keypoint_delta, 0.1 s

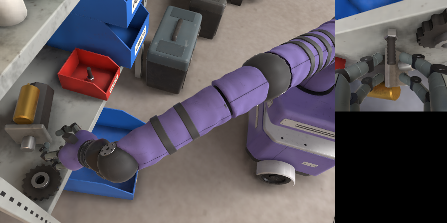R -203 616 280, -66 63 40, -52 0 -85, 24, tips 19 -20 146, 18 20 147, -18 20 147, -18 -20 147. Camera 677, 10 83 54, 99 -12 0

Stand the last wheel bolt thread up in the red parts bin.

R504499495499501500500501500t500500500i500500499m500499500r500501500
